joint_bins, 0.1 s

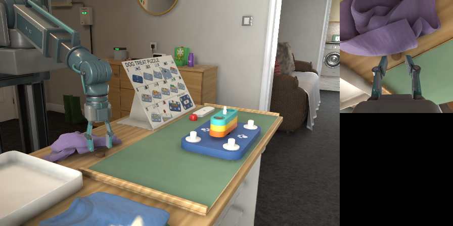R joints 18 71 44 44 0 -71 -165, 544 -163 40, 0 0 -100, 54 84 0, 46. Torso joints 712. Camera 1121 -847 389, -42 87 -27, 90 44 1

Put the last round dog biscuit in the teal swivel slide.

128 127 129 129 128 129 128 121 128
